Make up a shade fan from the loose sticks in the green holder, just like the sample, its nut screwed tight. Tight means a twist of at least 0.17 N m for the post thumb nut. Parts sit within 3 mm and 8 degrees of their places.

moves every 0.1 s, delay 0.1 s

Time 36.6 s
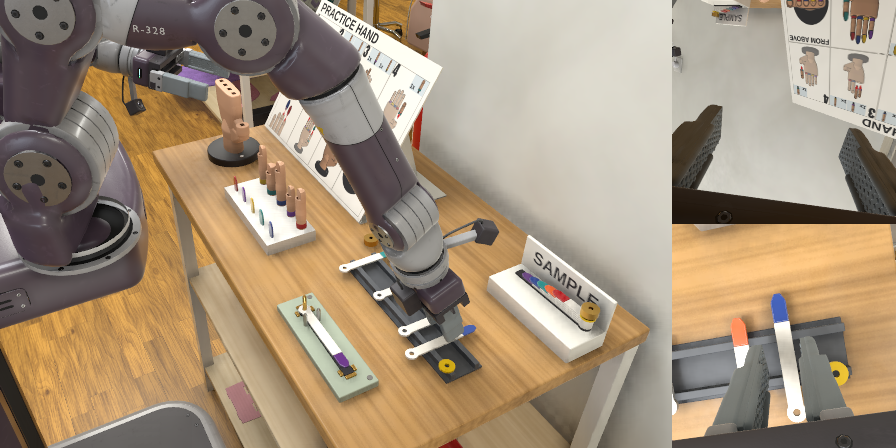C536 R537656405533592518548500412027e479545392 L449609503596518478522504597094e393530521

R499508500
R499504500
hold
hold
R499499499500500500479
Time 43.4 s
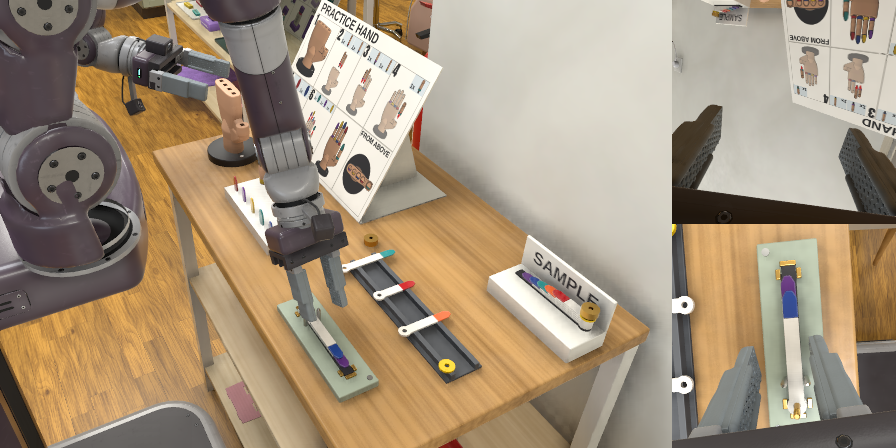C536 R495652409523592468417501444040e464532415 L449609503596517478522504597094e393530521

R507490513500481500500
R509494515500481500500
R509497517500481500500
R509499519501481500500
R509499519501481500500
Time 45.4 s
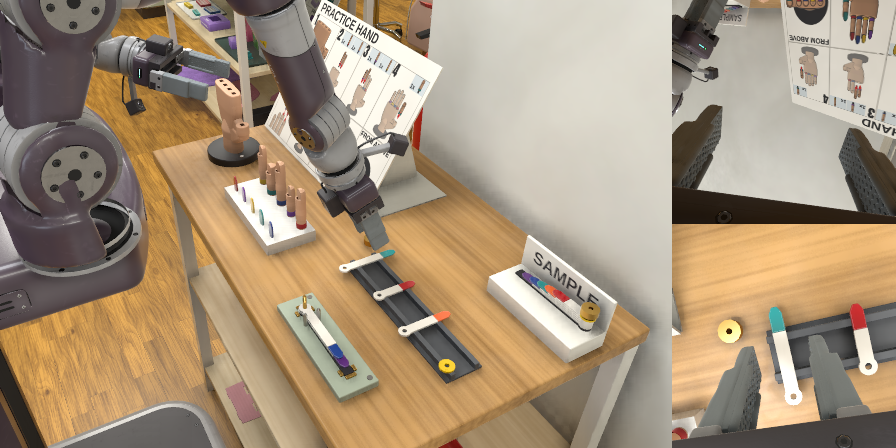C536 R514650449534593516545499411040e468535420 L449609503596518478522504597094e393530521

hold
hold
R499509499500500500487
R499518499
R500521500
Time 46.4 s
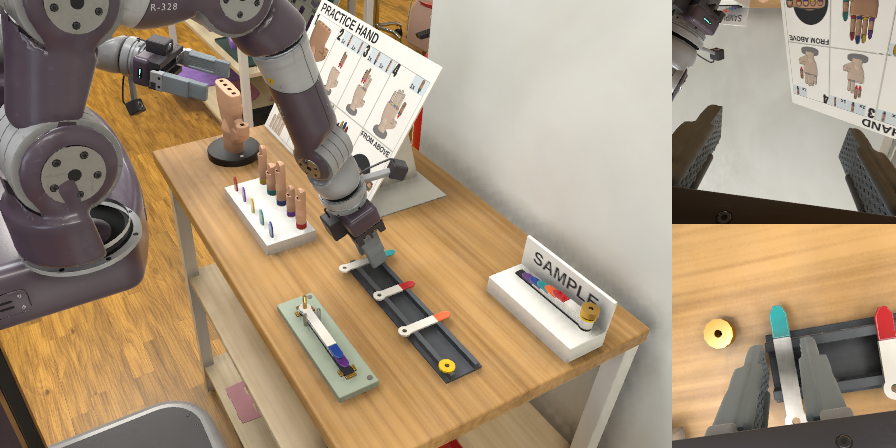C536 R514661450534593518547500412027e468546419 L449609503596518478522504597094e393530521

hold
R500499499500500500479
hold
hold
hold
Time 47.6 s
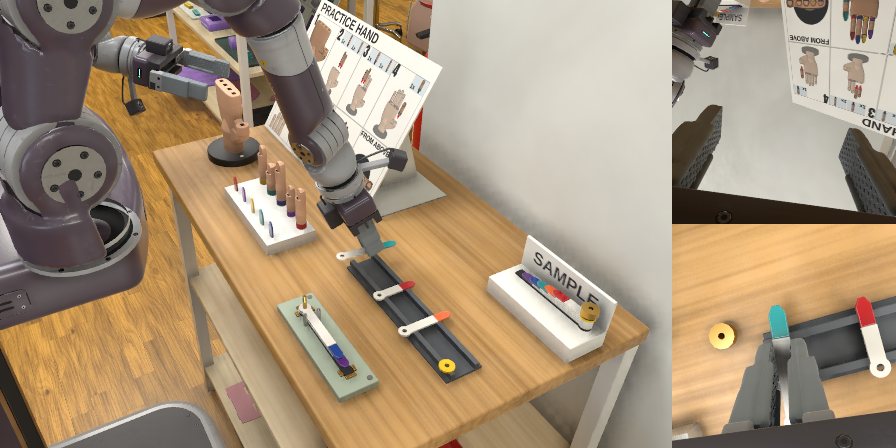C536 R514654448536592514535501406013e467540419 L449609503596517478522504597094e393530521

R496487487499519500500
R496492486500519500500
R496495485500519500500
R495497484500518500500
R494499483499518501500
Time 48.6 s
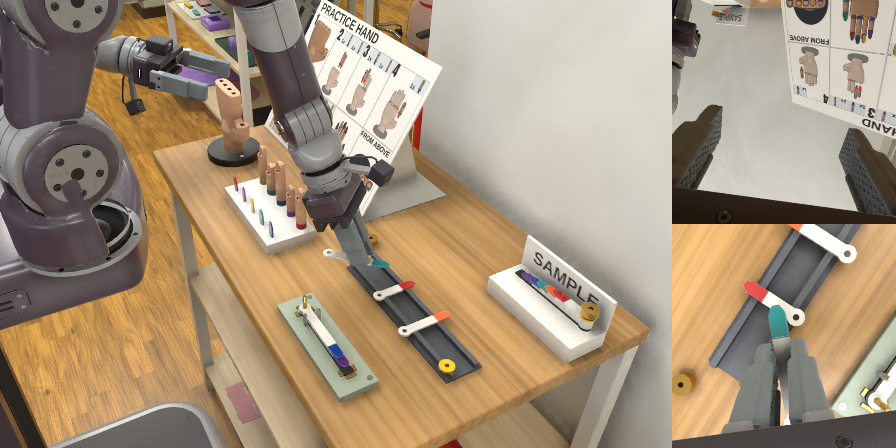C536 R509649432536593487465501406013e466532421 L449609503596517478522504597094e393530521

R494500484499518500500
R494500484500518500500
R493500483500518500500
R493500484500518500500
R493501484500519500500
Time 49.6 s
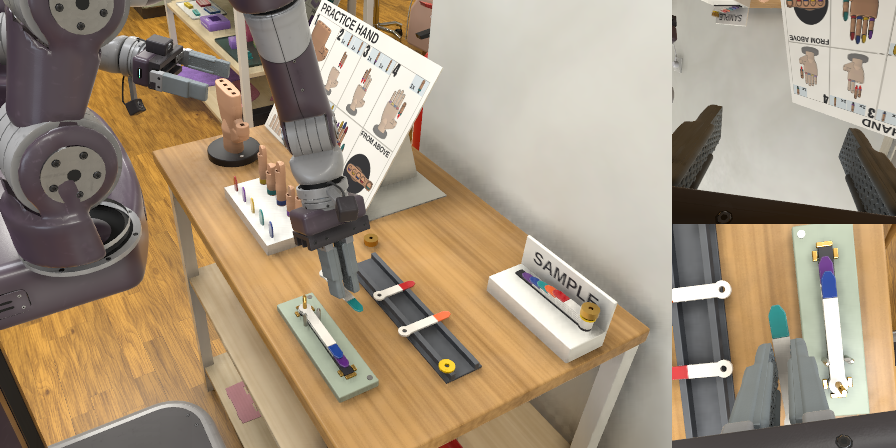C536 R502651416520592468414500448013e469533420 L449609503596517478522504597094e393530521

hold
hold
hold
R495500494
R490501489500501500500
R487501486
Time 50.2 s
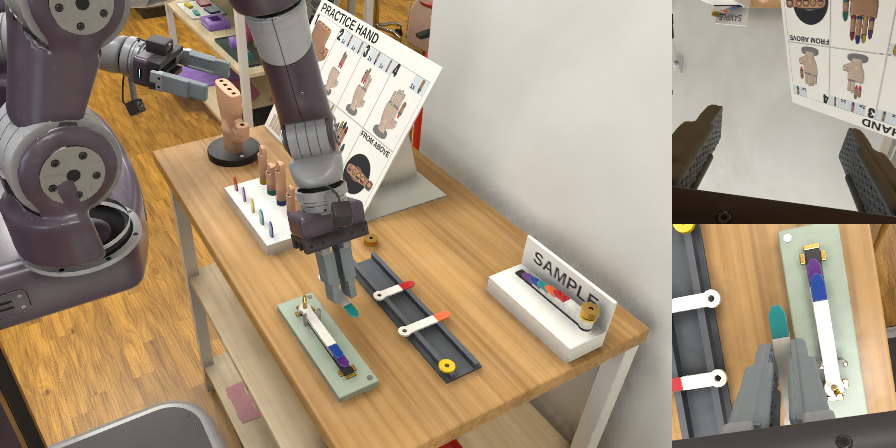C536 R501651414518592467412500452013e469533419 L449609503596517478522504597094e393530521

R485500485
R488500488
R492500491
R495501495
R498503498
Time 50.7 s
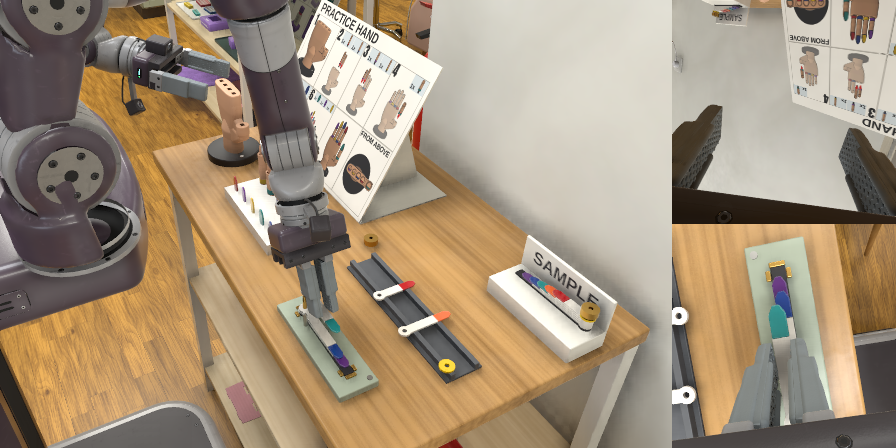C536 R495652408518592467412500453013e466533416 L449609503596517478522504597094e393530521

R500503500
R500502499
R499502499
R499502499
R500501500
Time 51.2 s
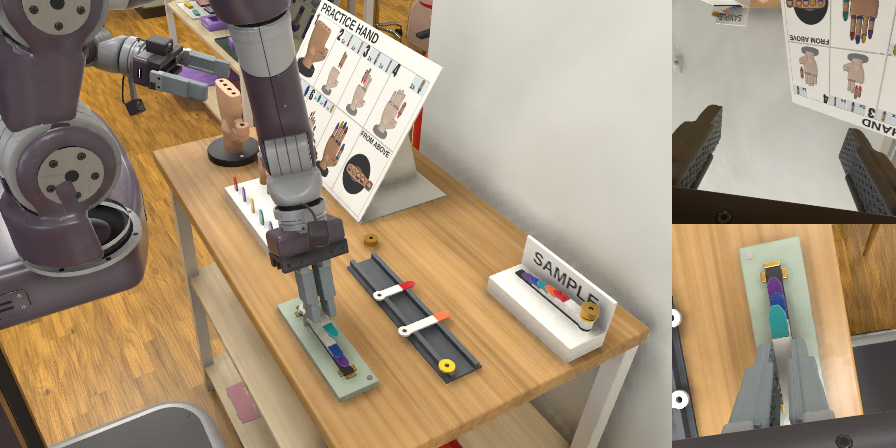C536 R494654408518592466412500453013e467534416 L449609503596517478522504597094e393530521

R500500500
hold
hold
R500505499
R500511499
R500511499
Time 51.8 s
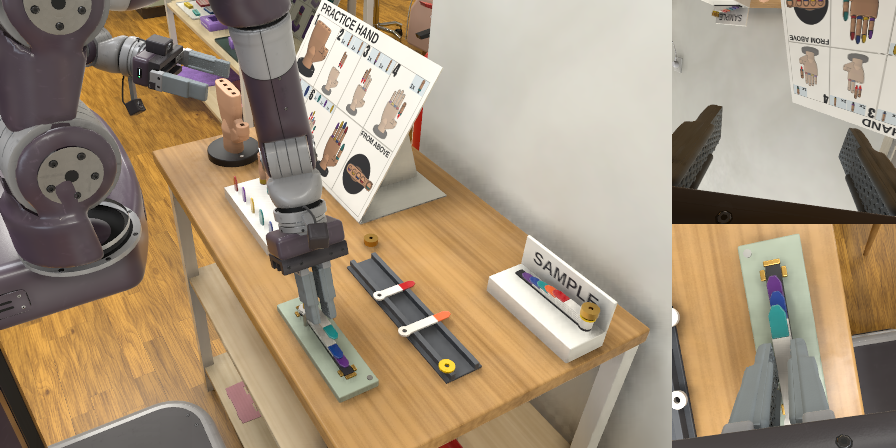C536 R494655408518592466412500453013e467535416 L449609503596517478522504597094e393530521

R500507499501500500514
R500503500501500499511
hold
R499499499500500500500
R499498499500500500516
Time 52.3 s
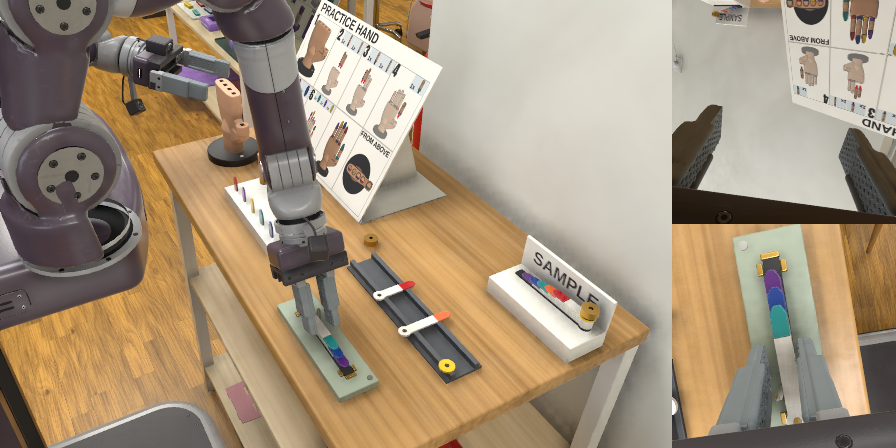C536 R494659408519593467412501453024e468538417 L449609503596517478522504597094e393530521

R500491499500498500500
R502483500500495500500
R505480500500490500500
R509482501500485500500
R511484501500482500500
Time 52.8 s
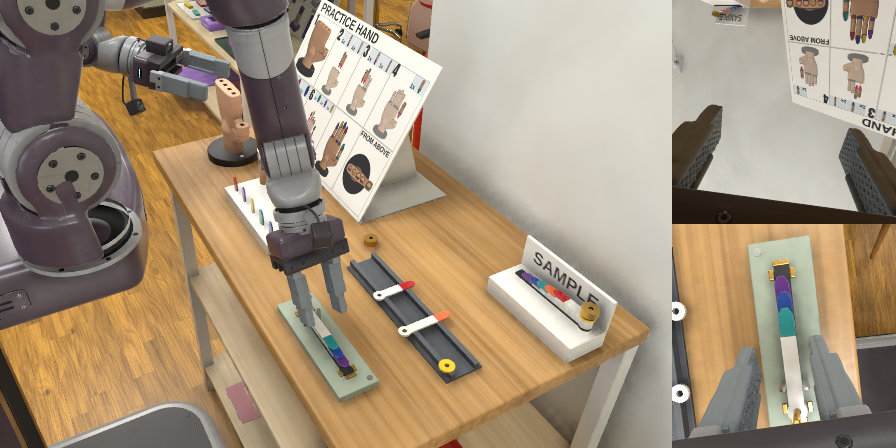C536 R496653408521593469416501446040e466533415 L449609503596517478522504597094e393530521

R513487502500481500500
R514491502499481500500
R516495502499481500500
R518498503500481500500
R518499503500481500500
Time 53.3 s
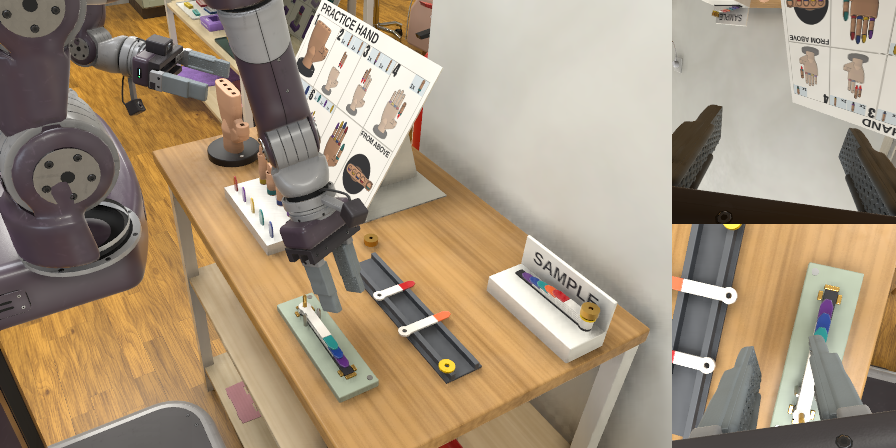C536 R503647409531592477441500420040e464529410 L449609503596517478522504597094e393530521

R518499502500481499500
R518499503501482499500
R518499503501482500500
R518499503500481500500
R518499503500481499500
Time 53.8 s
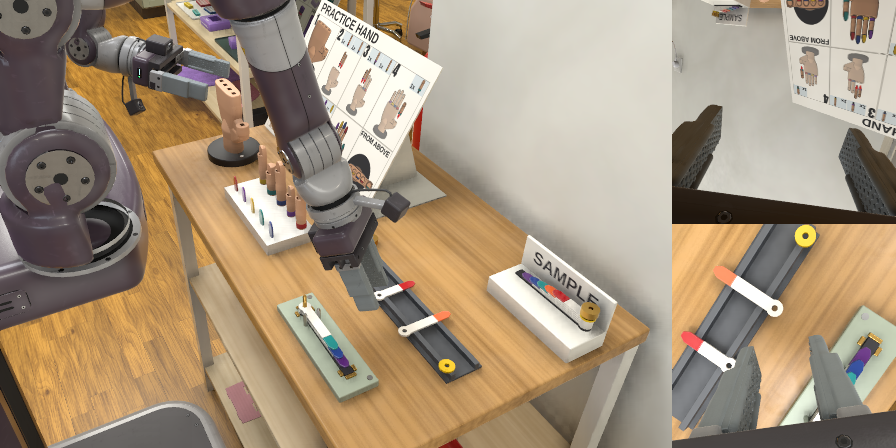C536 R513647411537593490472500404040e466530406 L449609503596517478522504597094e393530521

R518499503500481499500
R518498503501481500500
R517499503501481500500
R517500503500481499500
R517500503500482499500
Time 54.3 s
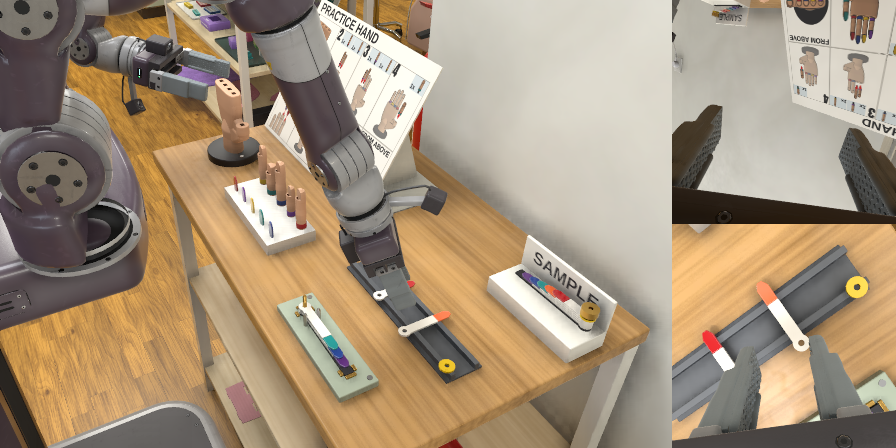C536 R523647413538593504509500400040e470532402 L449609503596517478522504597094e393530521

R517502503500482500500
R517504503501482500500
R515505503501484500500
R512504502500487499500
R507502501500492499500
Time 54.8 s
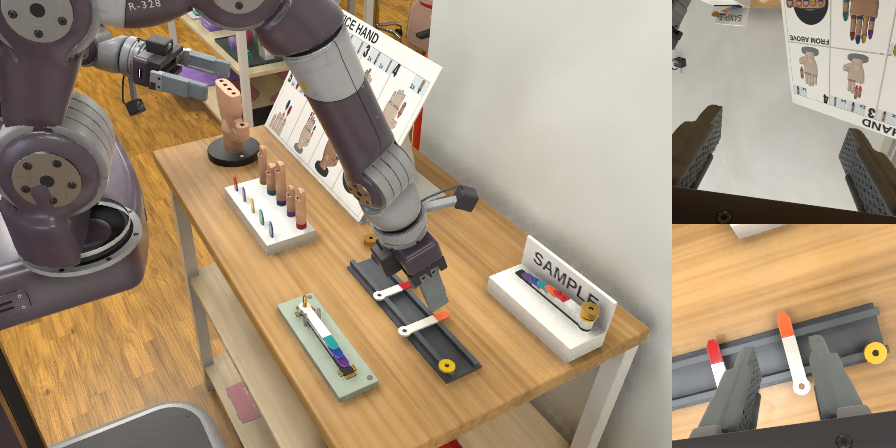C536 R533649415534593516542500409040e476537398 L449609503596518478522504597094e393530521

hold
hold
hold
R499509499500501500487
R499518499
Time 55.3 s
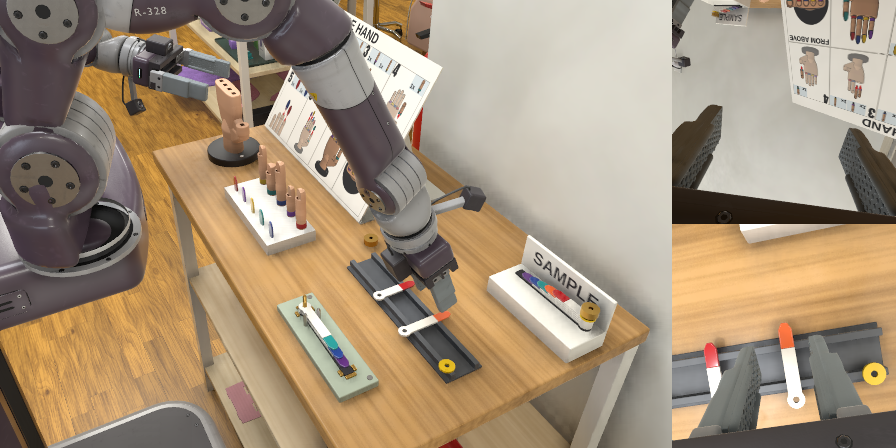C536 R534650415534592518548500412040e477539398 L449609503596517478522504597094e393530521

R500521499
R500519499
R499514499
R499508499
R499503500
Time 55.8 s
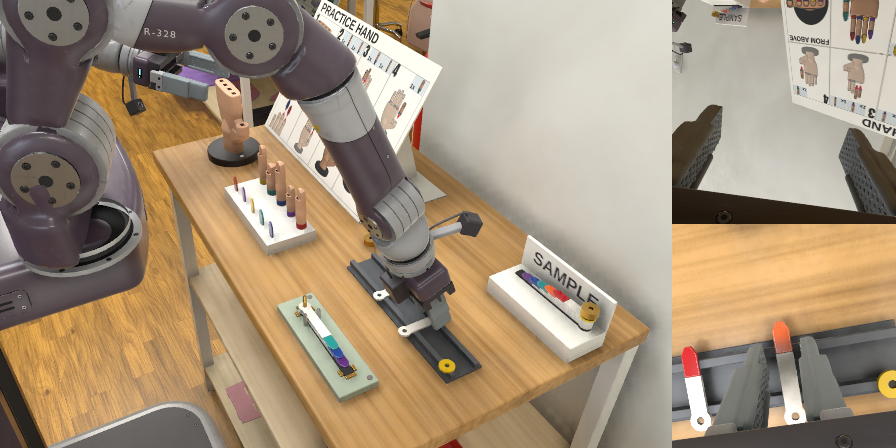C536 R535660415534592518547500412027e478548398 L449609503596518478522504597094e393530521

hold
hold
R500499499500500500479
hold
hold
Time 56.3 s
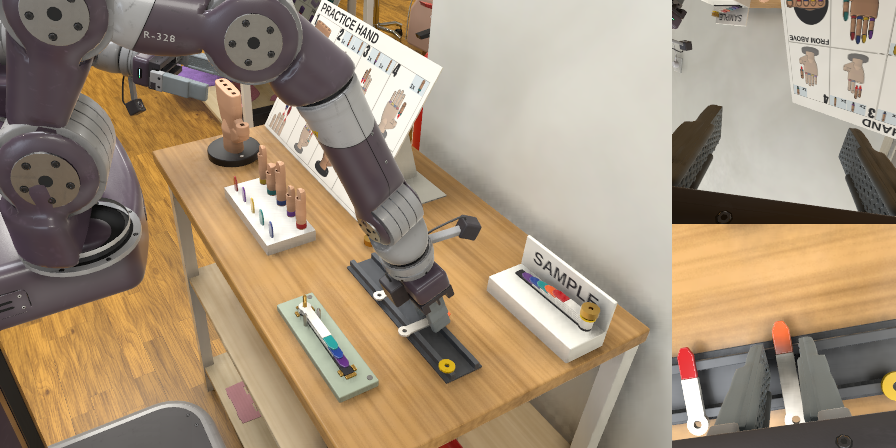C536 R535661415534592518547500412013e478549398 L449609503596517478522504597094e393530521

hold
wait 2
R498491499500503500500
R497482499500507500500
R495479499500512500500
R493480499500516500500
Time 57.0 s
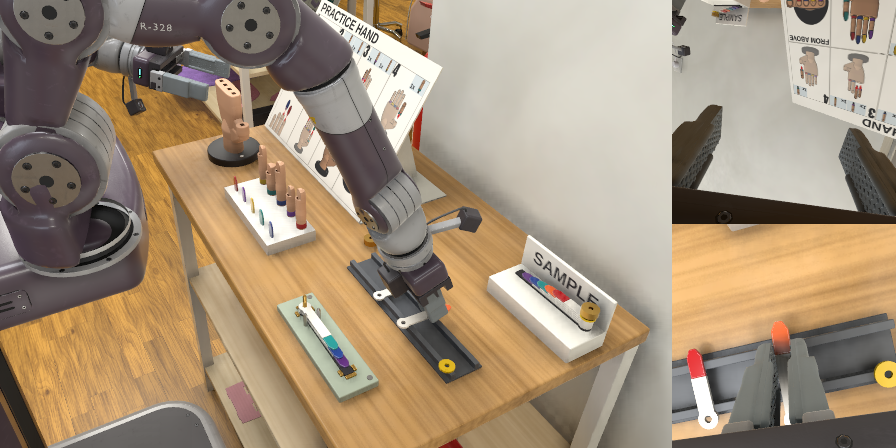C536 R534656415535592516541500409013e477545398 L449609503596517478522504597094e393530521

R491483499500519500500
R489487498500519500500
R488491498500519500500
R487495498500519501500
R486498499500518501500
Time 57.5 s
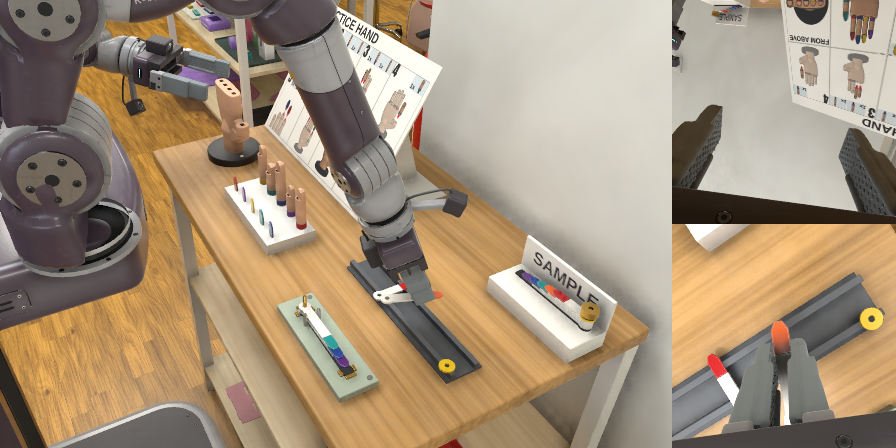C536 R529649414539592503507501400013e474535402 L449609503596517478522504597094e393530521

R486500499500518500500
R485500498499518500500
R485500498499518500500
R485500499500519500500
R485499499500519500500
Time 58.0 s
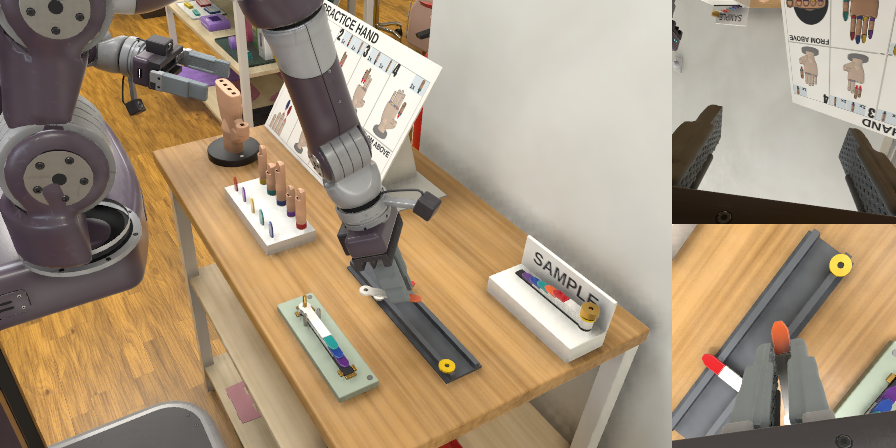C536 R522649414538592491476500403013e473533408 L449609503596517478522504597094e393530521

R484499499500518501500
R484500499500518501500
R485500499500518500500
R485500499500518500500
R484501499500519500500
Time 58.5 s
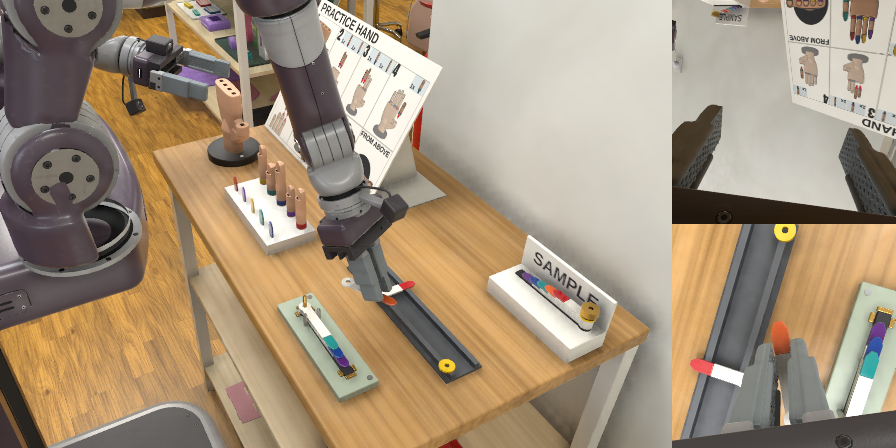C536 R513649414531592478441501420013e471532413 L449609503596517478522504597094e393530521

R484502499500519500500
R484502499500518501500
R484503499500517501500
R486504499500516500500
R489504500500513500500
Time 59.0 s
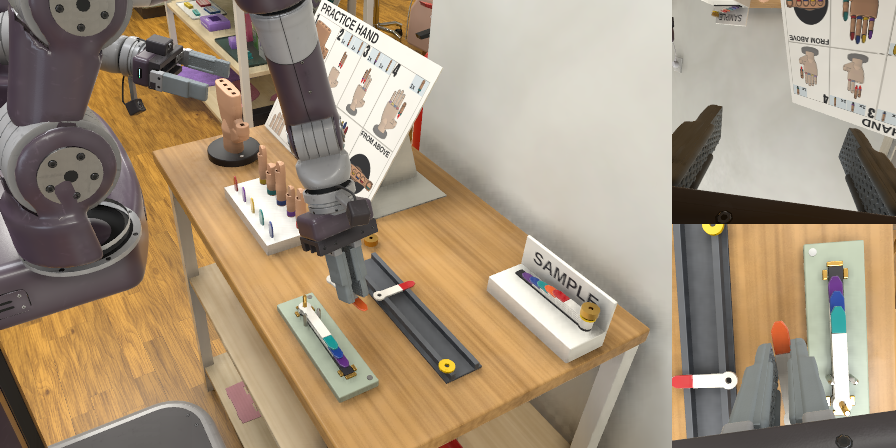C536 R505650414522592469419500442013e471532418 L449609503596517478522504597094e393530521

R493502500500507500500
hold
hold
hold
R494500495
R488501491
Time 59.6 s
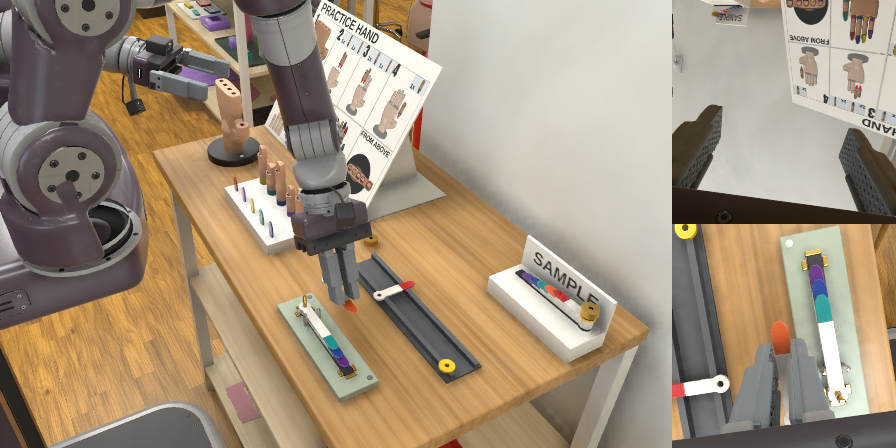C536 R502651414518592466412500452013e471533419 L449609503596517478522504597094e393530521

R484501489
R483500489500501500500
R486500490
R491501493
R495501496
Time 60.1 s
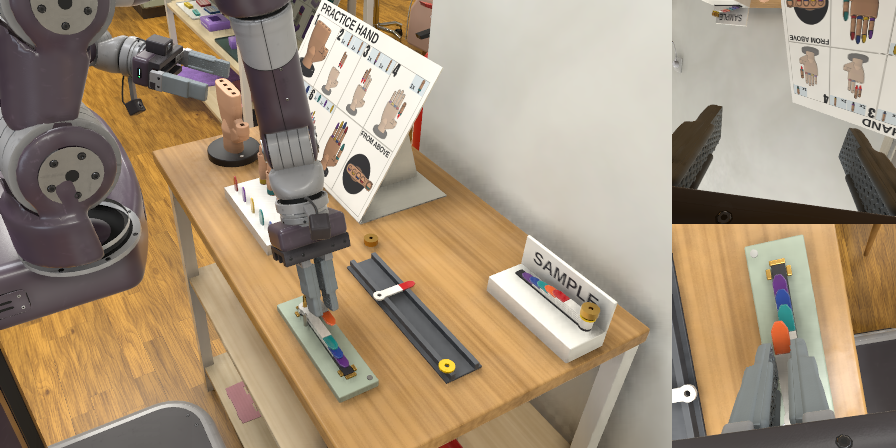C536 R495652409518592466412500453013e467532417 L449609503596517478522504597094e393530521

R498502498
R500503499
R500503500
R500502500
R500502500
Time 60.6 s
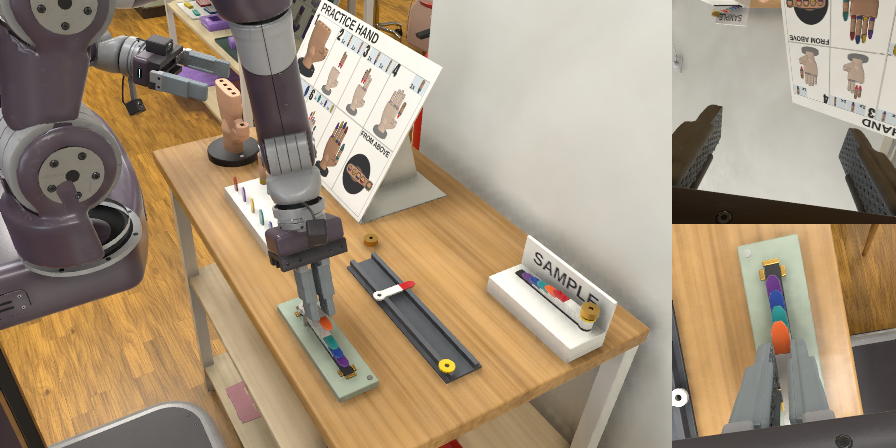C536 R494654408518592466412500453013e467533417 L449609503596517478522504597094e393530521

hold
hold
R499499499
hold
R499500499
R500505499
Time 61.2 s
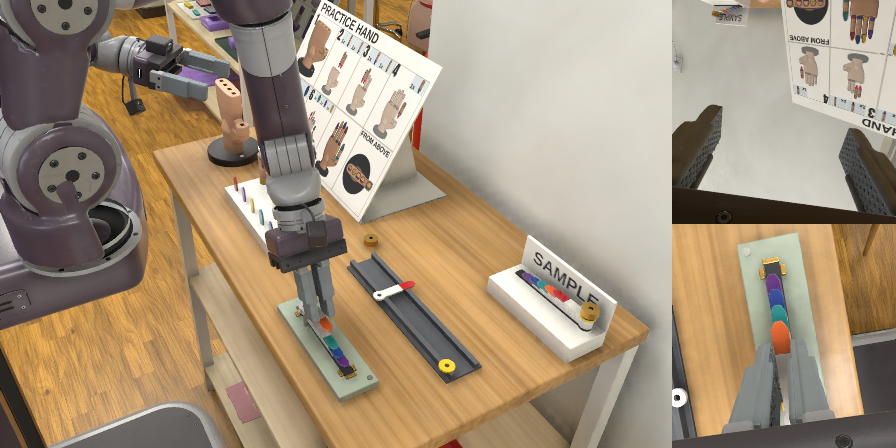C536 R494654408518592466412500453013e467534417 L449609503596517478522504597094e393530521

R500509499
R500508499
R500505500500500499514
R500503500500500499511
hold
